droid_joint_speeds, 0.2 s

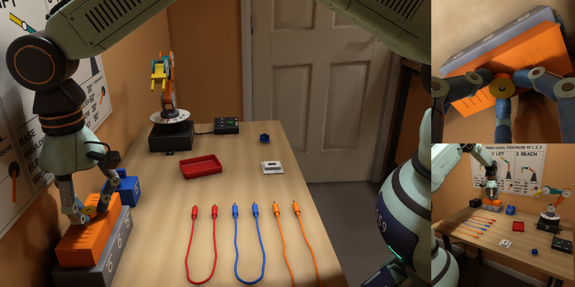R joints -5 44 67 -1 61 -24, 607 57 105, 0 0 -100, 87 50 0, 26, tips 0 -21 146, 17 10 146, -18 11 146. Torso joints 265. Base. Camera 371 509 433, 3 -90 -43, -100 0 -6

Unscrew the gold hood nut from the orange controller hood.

[0.01, 0.00, -0.01, 0.00, 0.00, -0.01, 0.79, 0.000, 0.000, 0.000, 0.000, 0.000, 0.000, 0.000, 0.000, 0.000, 0.000, 0.000, 0.000, 0.00]
